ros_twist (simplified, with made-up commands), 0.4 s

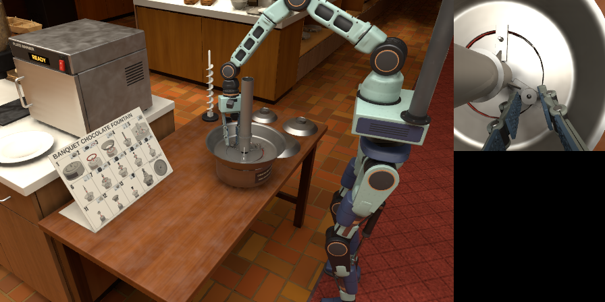R 543 83 141, -12 20 -97, 86 51 0, 31. Base. Camera 151 1313 923, 27 -80 -54, -95 -33 1

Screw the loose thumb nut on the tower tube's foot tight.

twist: {linear: {x: 0.004, y: 0.005, z: 0.001}, angular: {x: 0.00, y: 0.00, z: 1.09}}
gripper: {position: 0.031}
cmd_vel: {linear: {x: 0.000, y: 0.000}, angular: {z: 0.000}}
